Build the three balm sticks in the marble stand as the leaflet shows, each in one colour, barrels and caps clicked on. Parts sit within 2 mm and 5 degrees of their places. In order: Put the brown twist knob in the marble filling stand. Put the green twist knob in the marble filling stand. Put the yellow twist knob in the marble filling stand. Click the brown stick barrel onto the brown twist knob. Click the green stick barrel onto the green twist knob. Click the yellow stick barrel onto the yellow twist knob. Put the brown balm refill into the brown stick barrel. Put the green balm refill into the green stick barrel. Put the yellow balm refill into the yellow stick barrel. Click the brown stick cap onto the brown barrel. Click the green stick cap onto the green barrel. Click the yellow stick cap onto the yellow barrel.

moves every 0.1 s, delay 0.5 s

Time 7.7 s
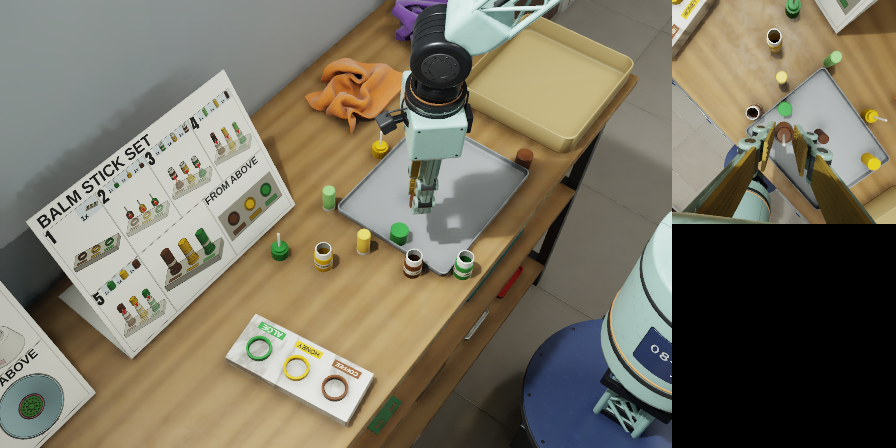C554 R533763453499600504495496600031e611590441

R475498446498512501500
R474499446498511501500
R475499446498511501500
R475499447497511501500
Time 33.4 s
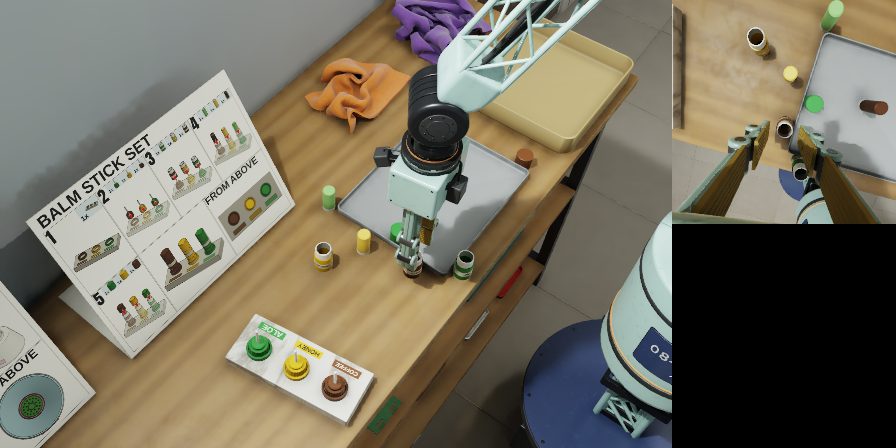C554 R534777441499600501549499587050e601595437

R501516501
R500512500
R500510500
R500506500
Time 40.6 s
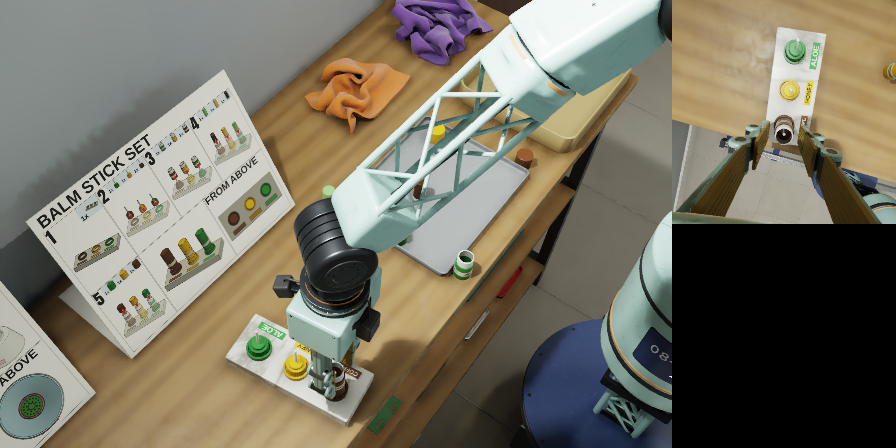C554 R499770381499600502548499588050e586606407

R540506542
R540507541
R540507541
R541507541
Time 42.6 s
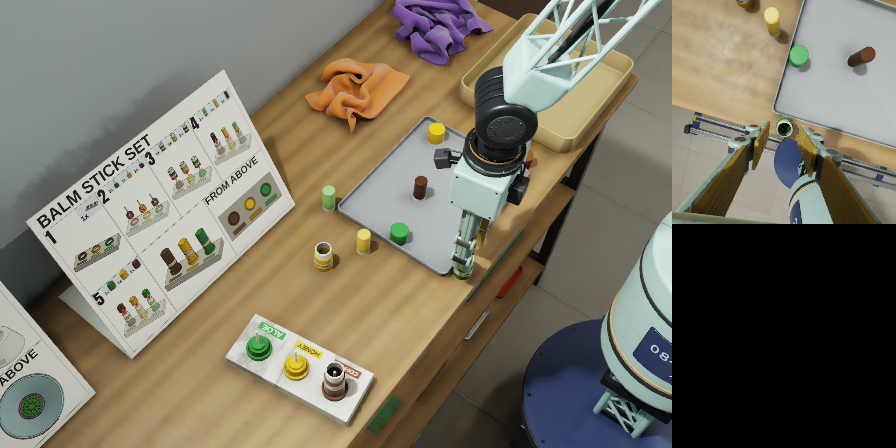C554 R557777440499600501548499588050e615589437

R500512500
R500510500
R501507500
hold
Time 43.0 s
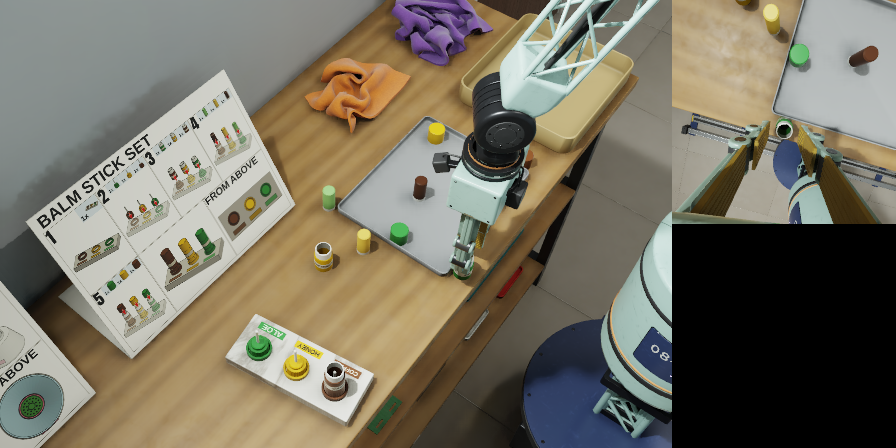C554 R556782440500600502548499588050e609591437

R500501500
hold
R500501500500500500460
R500500500500500500460
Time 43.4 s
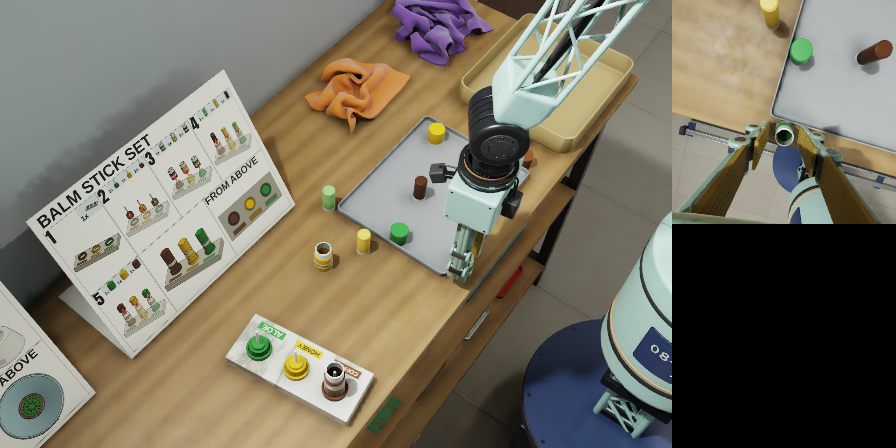C554 R557786440500600502548499588050e604593437

R500500500500500500460
R500500500500500500462
R500500500
hold
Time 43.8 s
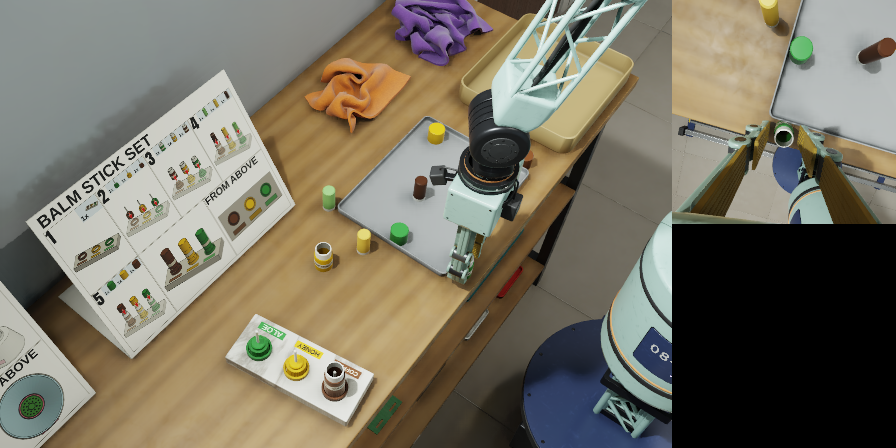C554 R557787440500600502548499588049e603594437

hold
hold
R500488500
R499476499
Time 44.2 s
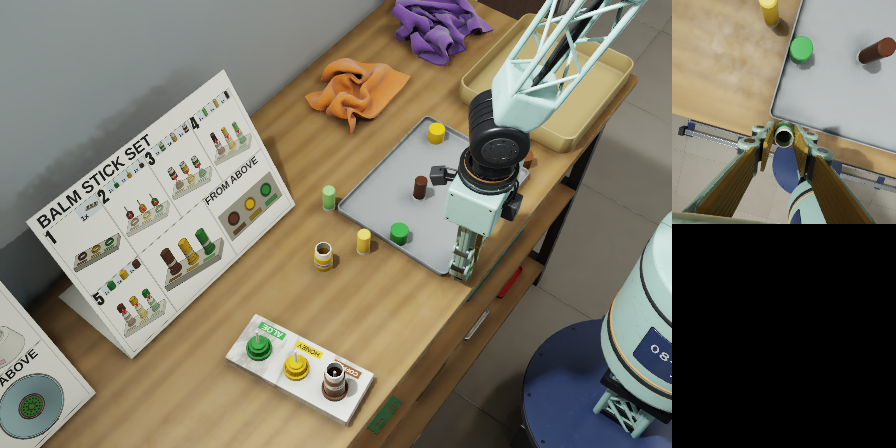C554 R557787440500600502548499588032e603594437

R492463496
R479460491
R467462485
R457469479
R450478476
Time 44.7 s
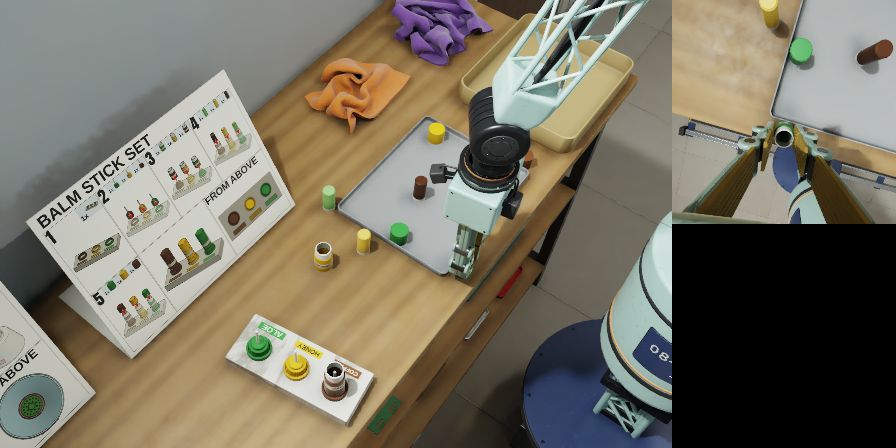C554 R557782440499600502548499588032e609591437

R448484475
R447488475
R446489475
R446490475
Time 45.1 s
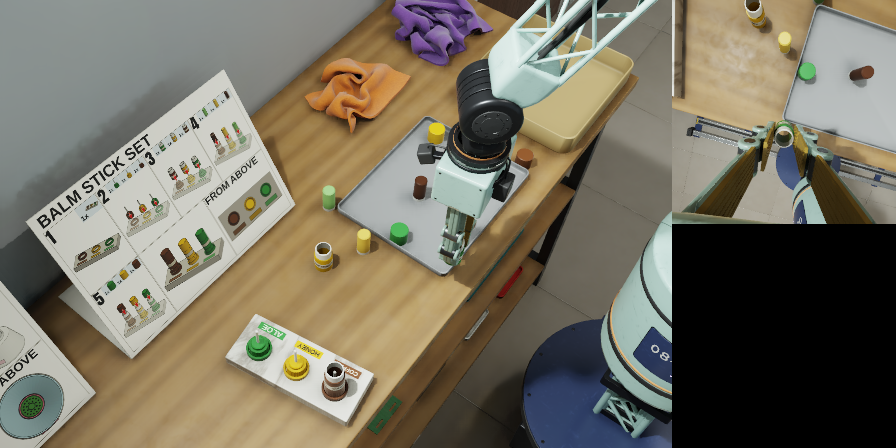C554 R545767435500600503548498588032e616588433

R446490475
R446491475
R447491476
R446491475
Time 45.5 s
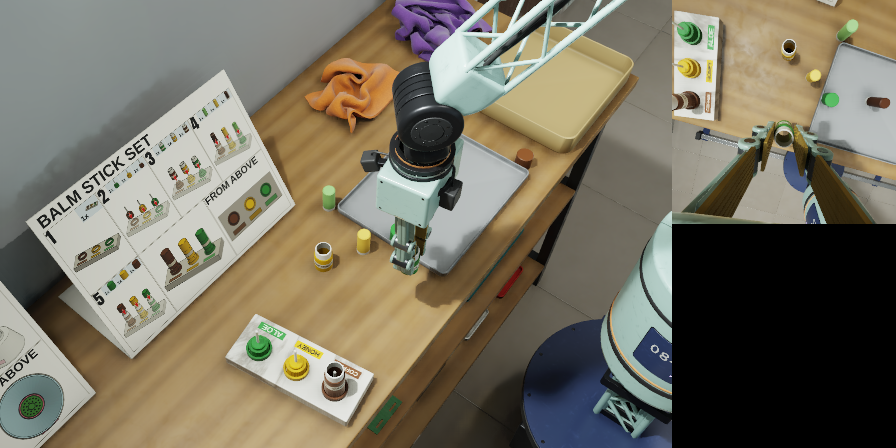C554 R524761425501600503548497588032e606592429

R447491475
R446494474
R447498474
R449506476
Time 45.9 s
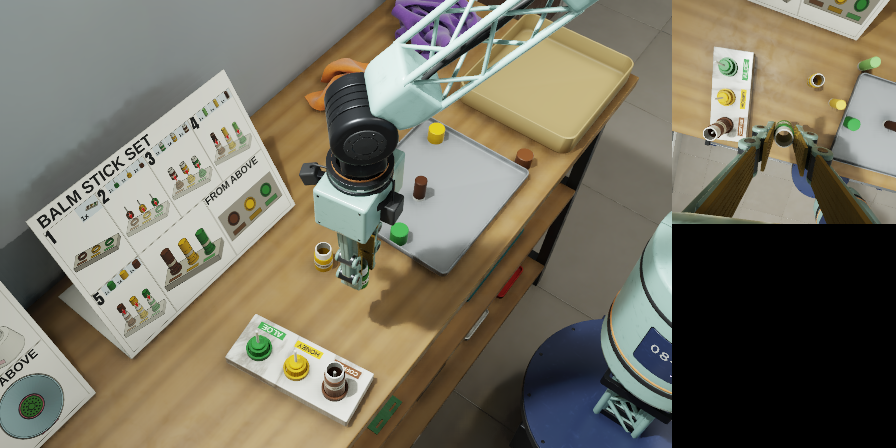C554 R503757415501600503548497588032e594599424

R455515478
R468525485499500503500
R483531492
R494530497
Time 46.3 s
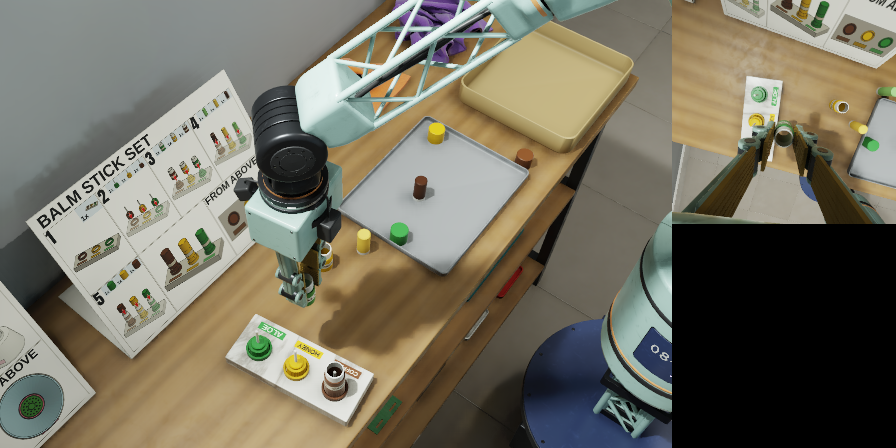C554 R481754404502600503548497588032e580608419

R498526499
R500523500
R500519501
R500512501
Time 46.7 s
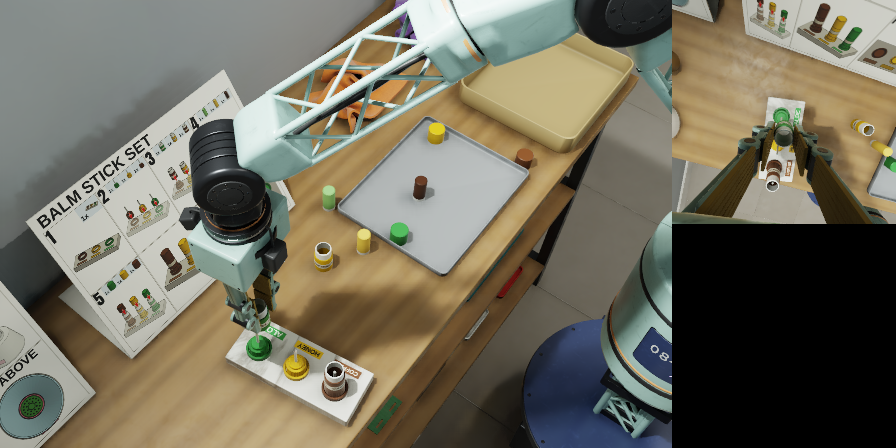C554 R468762398501600503548497588032e567618415

hold
hold
hold
R500502500
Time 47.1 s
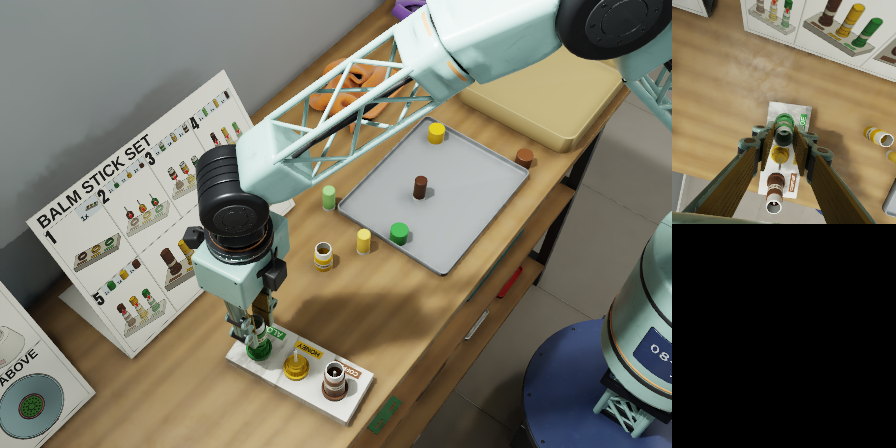C554 R467772398499600502548499588032e564621414

R500504500
R500505500
R500505500
R500505500
R500505500
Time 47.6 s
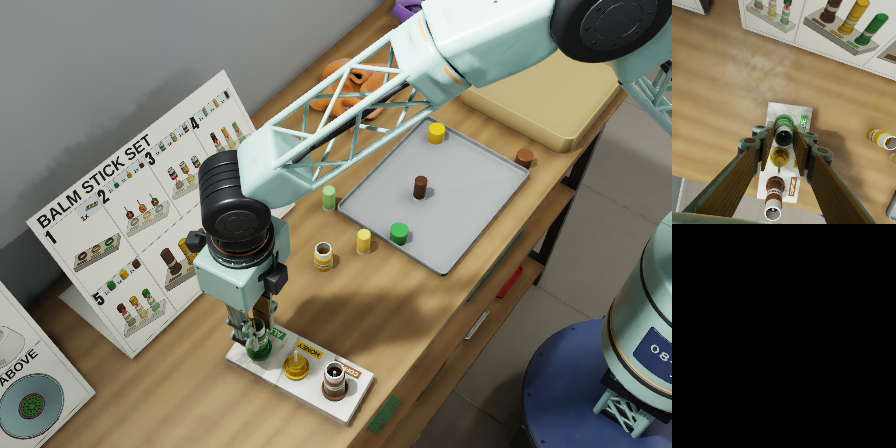C554 R467773398499600502548499588032e564621414

R500506500
R500508500
R500509501
R500510501
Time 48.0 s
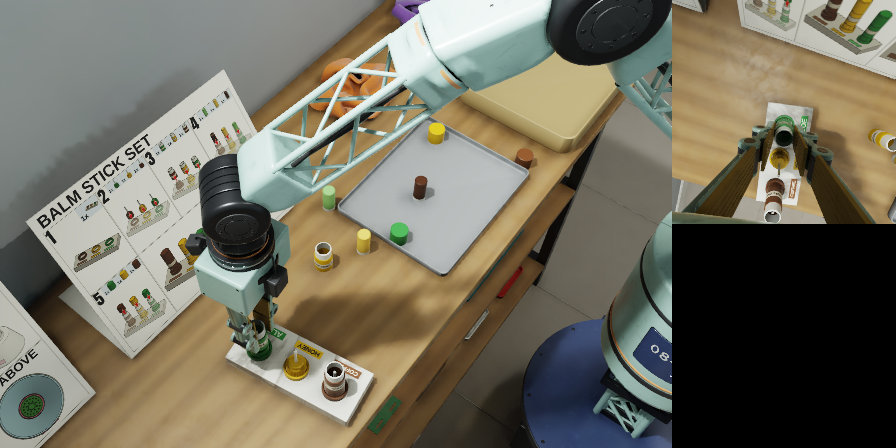C554 R467775398499600502548499588032e563622414

R500509500
R500508500
hold
hold
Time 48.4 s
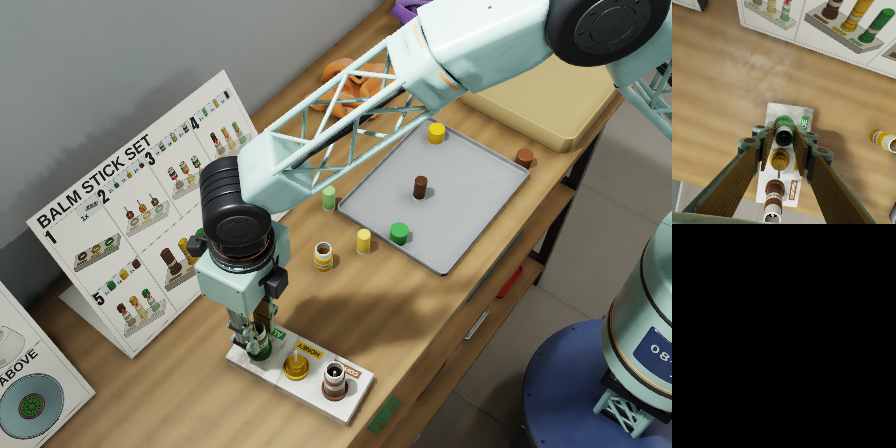C554 R467776398499600502548499588032e563622414

R500504500
R501501500500500500518
hold
R501501500
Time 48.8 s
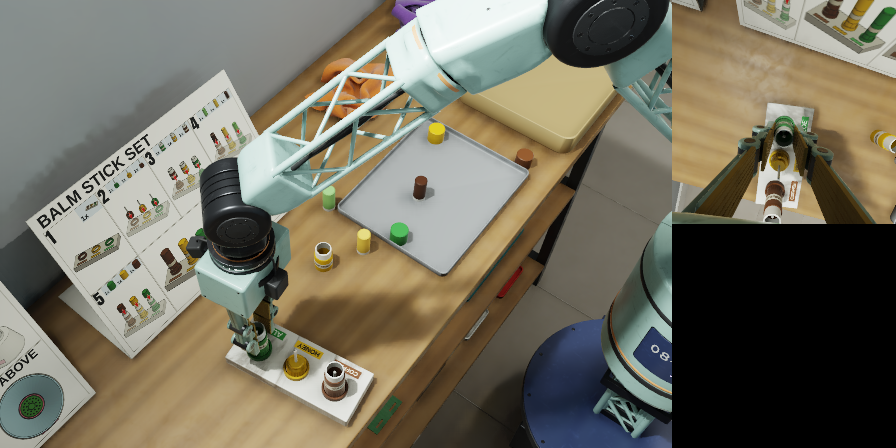C554 R467776398499600502548499588032e562622414

hold
R500499500
hold
hold
hold
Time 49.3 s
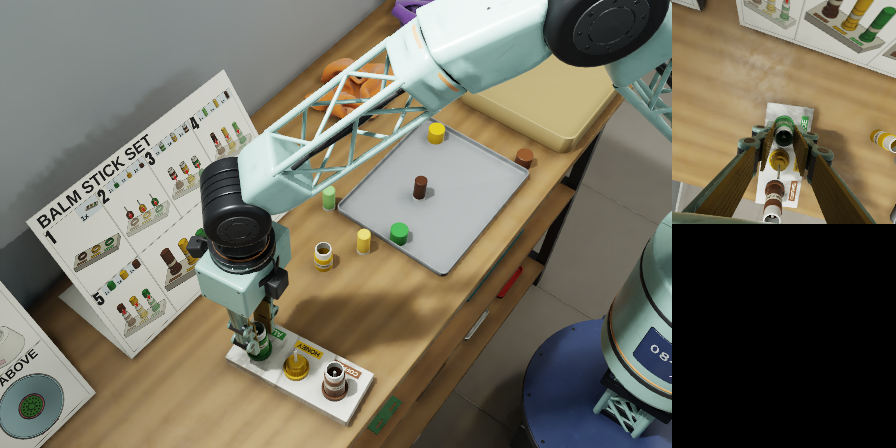C554 R468776398499600502548499588044e563622414

R500490500
R500479501
R502468504
R506466511
R513471524
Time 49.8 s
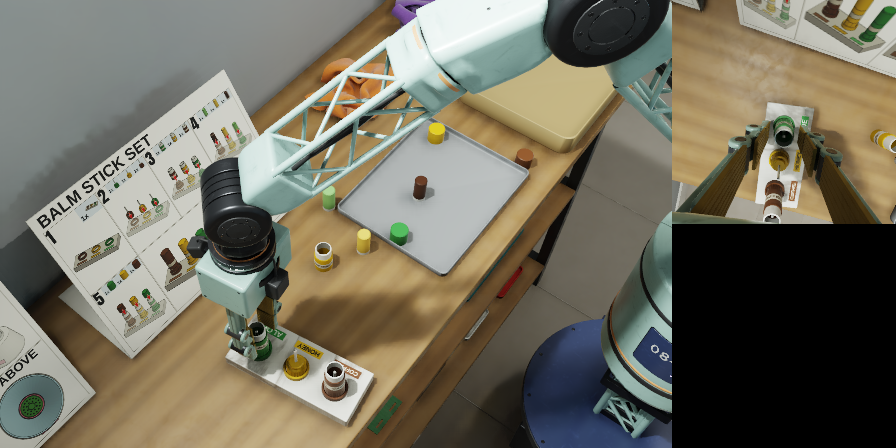C554 R467776398499600502548499588050e563622414

R520481536
R524495544
R526502546
R526509547
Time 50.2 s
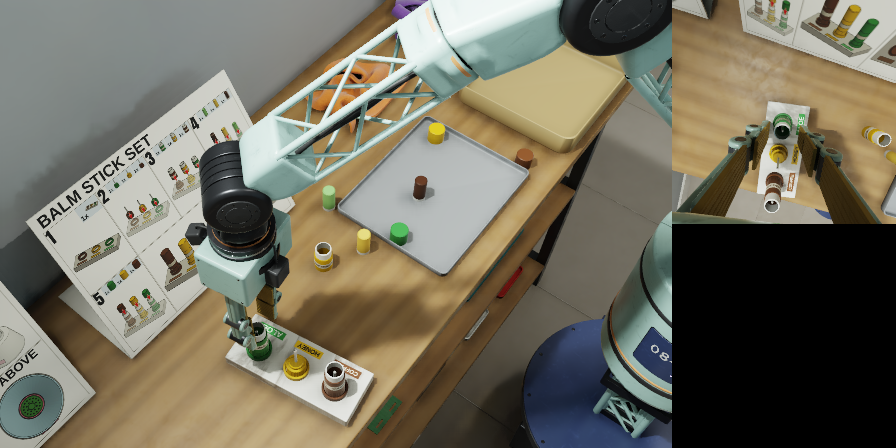C554 R468765400499600502548499588050e568617416

R526512547
R526515547
R525518544
R523522539
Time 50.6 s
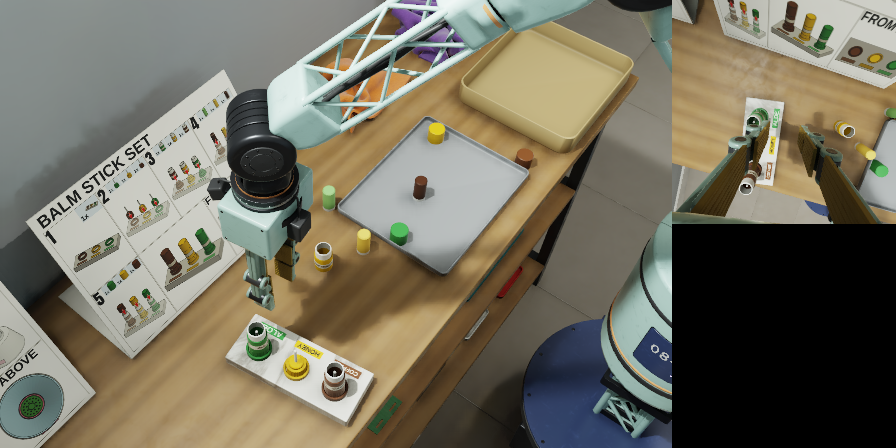C554 R477761416498600501548500588050e576610425

R518525531
R511524519
R505519509
R502510502
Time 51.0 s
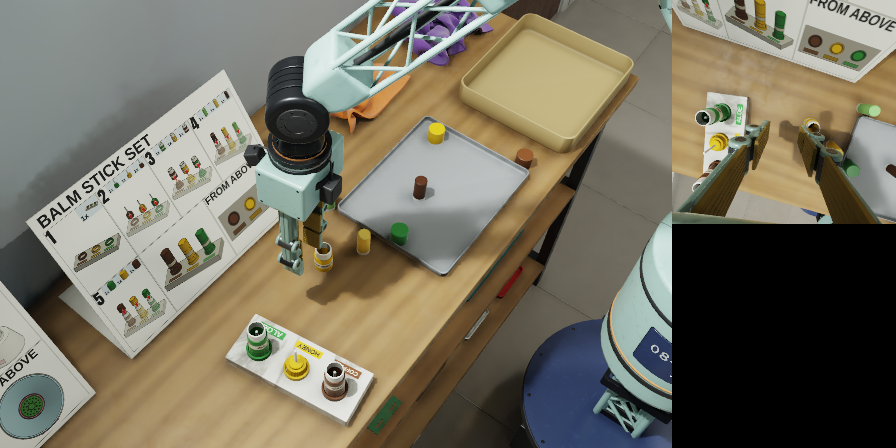C554 R488767435498600500548501588050e580607434

hold
hold
hold
R500510499
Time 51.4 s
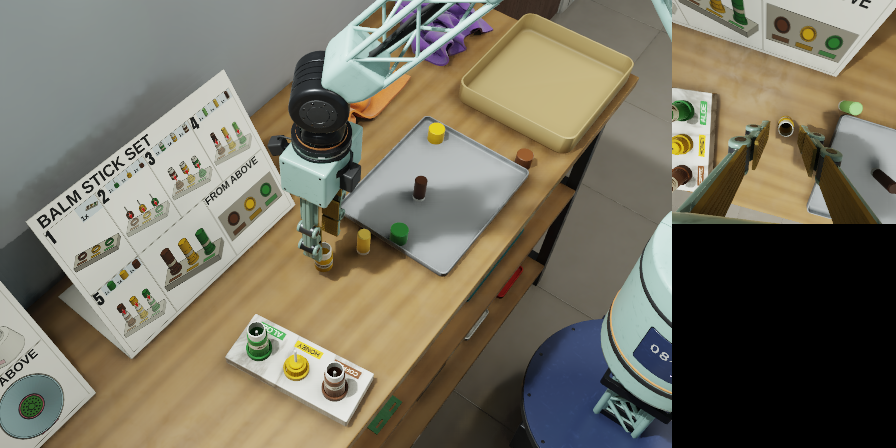C554 R493776444499600500548500588050e578608439

R500519499
R500523500
R500517500
R500513500
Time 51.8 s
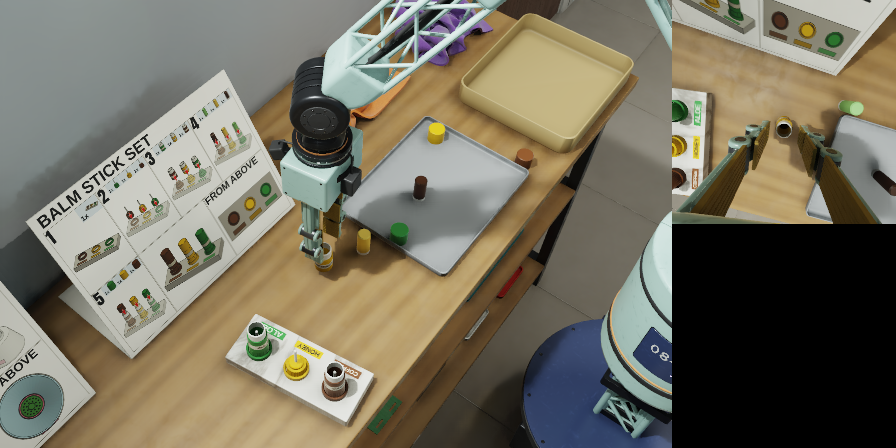C554 R493777444499600502548499588050e578609439

R499511500
R500507500
R500504500
hold
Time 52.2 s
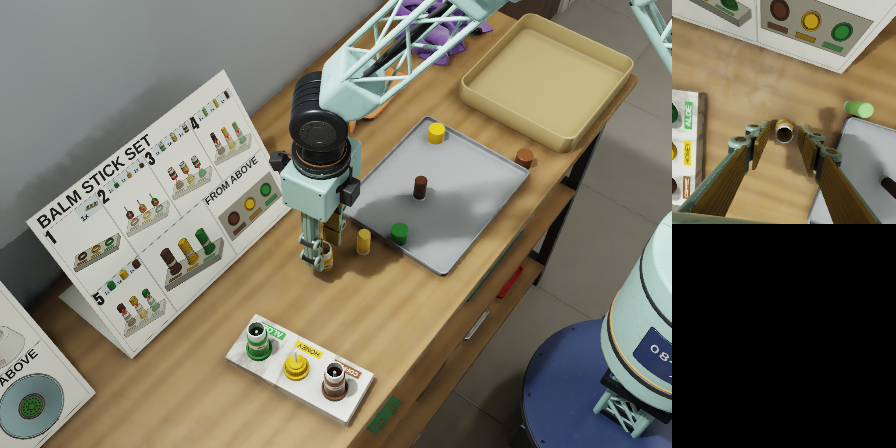C554 R494785444499600502548499588050e573612439

R500501500
R501500500500500500460
R500500500500500500460
R500500500500500500460
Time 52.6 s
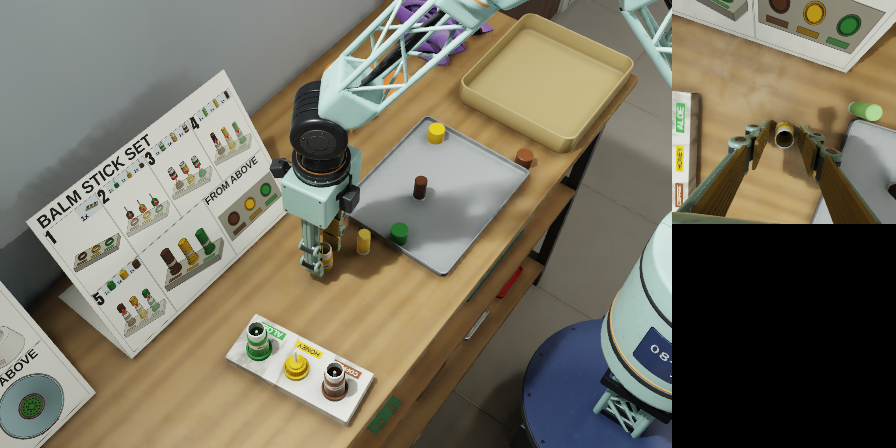C554 R493788444499600502548499588050e571614439

R500500500500500500463
hold
hold
hold
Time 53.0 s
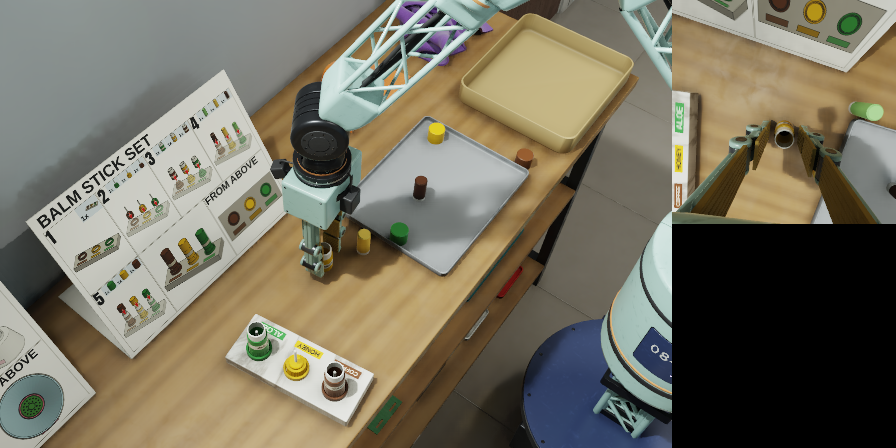C554 R493788444499600502548499588037e571614439

hold
R500491498
R499479495
R498467485
R495463475
R493464465
R492467459
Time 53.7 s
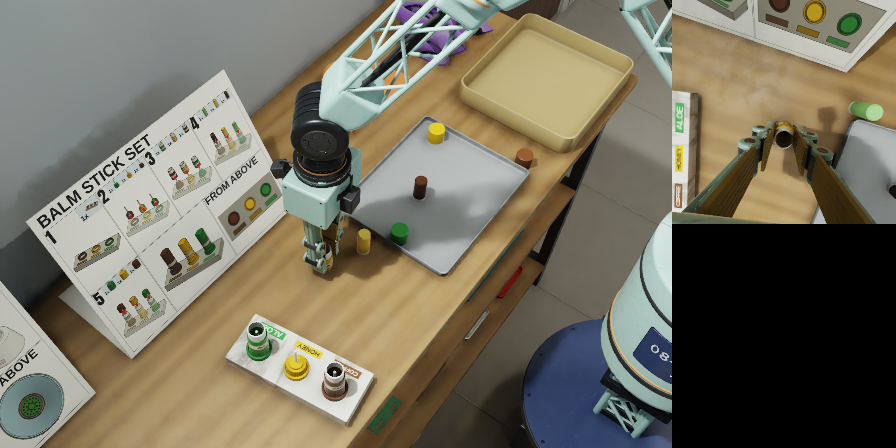C554 R493788444499600502548499588031e572613439

R490472455
R490475453
R490478452
R491481451
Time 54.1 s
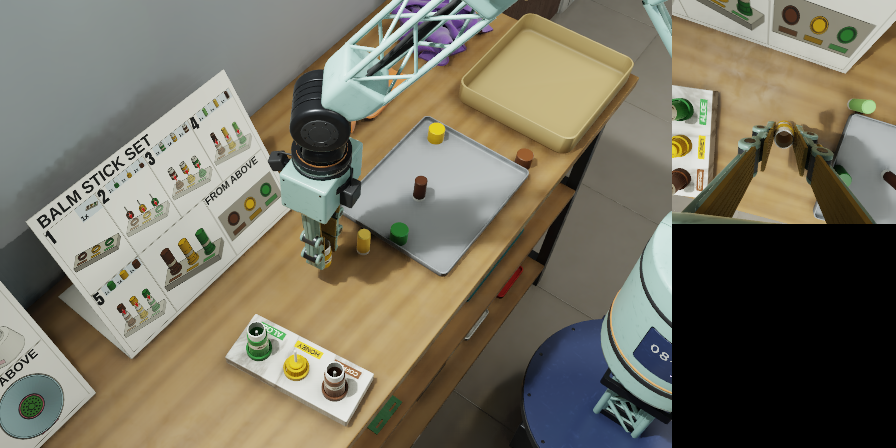C554 R492775437498600502548499588031e579607434

R491484449
R490489449
R491500454
R493511462
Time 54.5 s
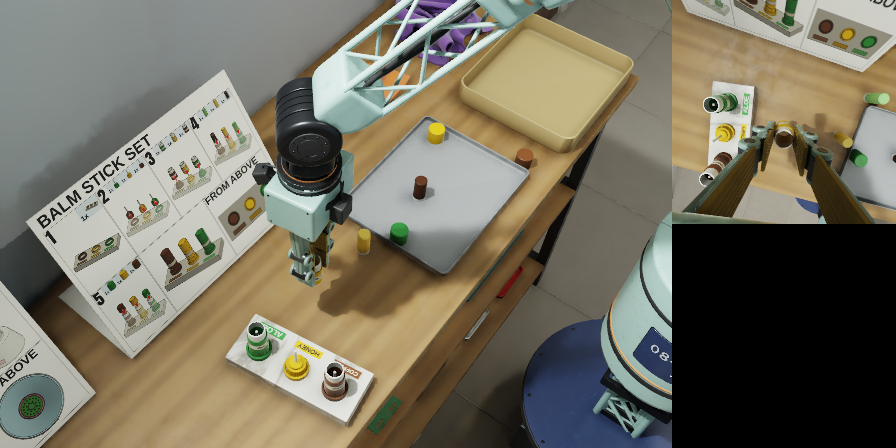C554 R488763418499600503548498588031e582606424

R495522476
R497527489
R499527497
R500524500
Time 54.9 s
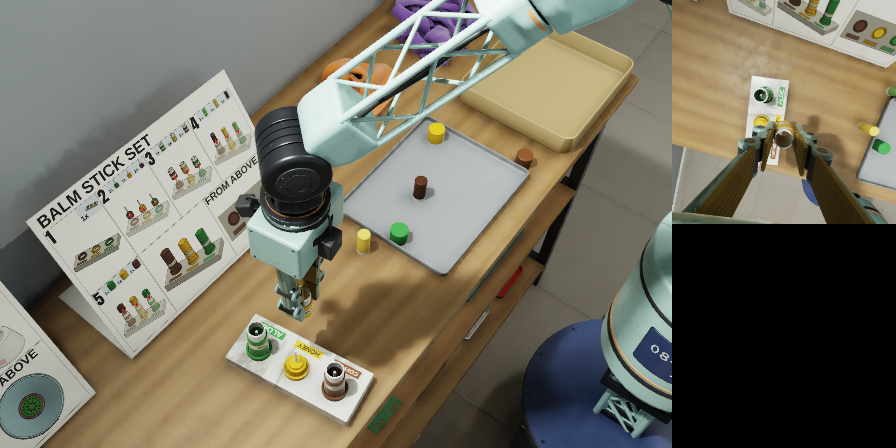C554 R485757398499600503548497588031e581607414

R500521501
R500517501
R501510501
R500504500
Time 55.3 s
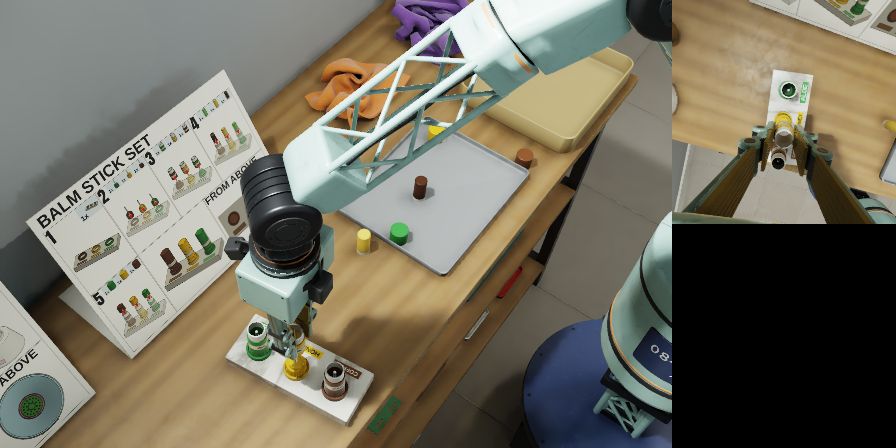C554 R483766389500600503548498588031e576612410

hold
hold
hold
R500502500
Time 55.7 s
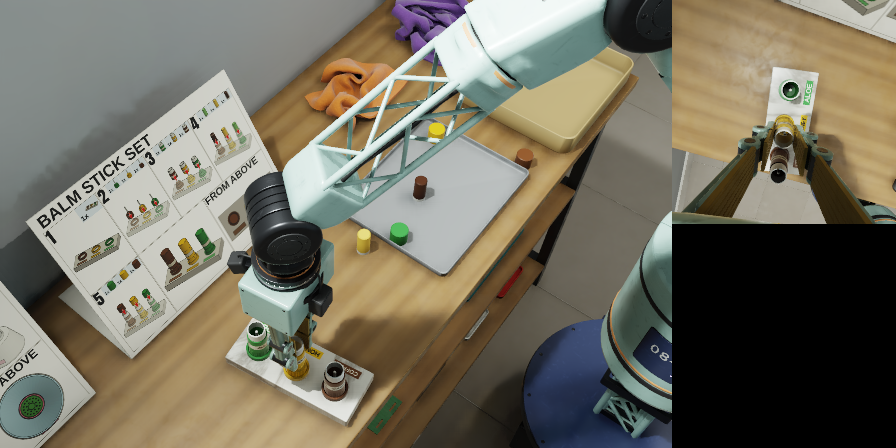C554 R483774389499600502548499588031e573614410

R500504500
R500506500
R500505500
R500505500
R500506500
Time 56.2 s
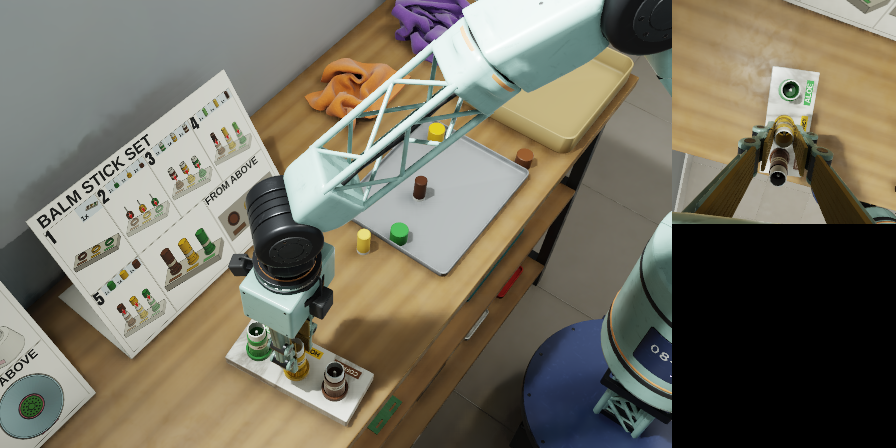C554 R483774389499600502548499588031e573614410

R500507500
R500508500
R500509500
R500510500
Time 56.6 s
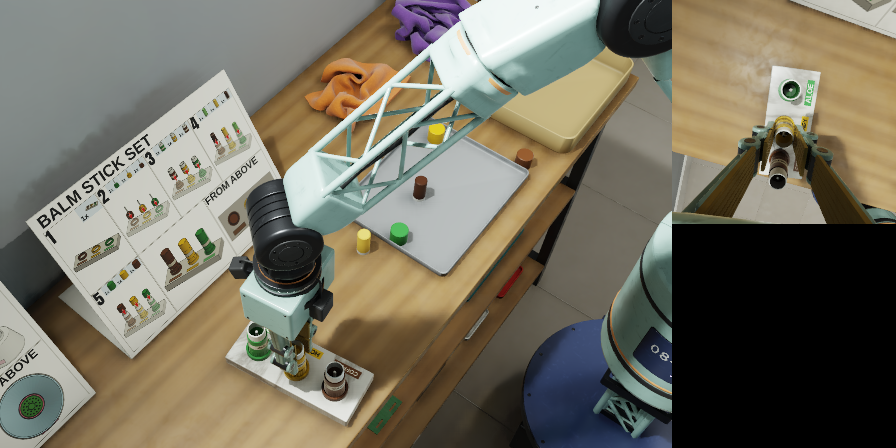C554 R483776389499600502548499588031e572615410

hold
hold
R500505500
R500502500500500500518
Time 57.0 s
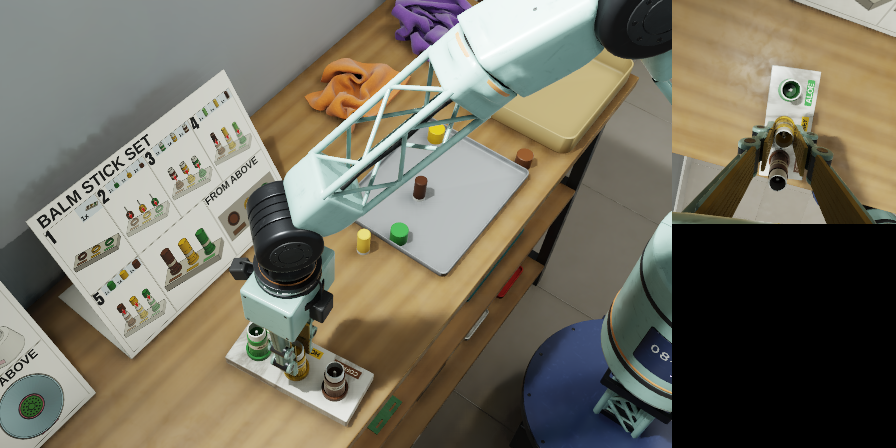C554 R483777389499600502548499588031e571616409

R500501500
hold
hold
hold
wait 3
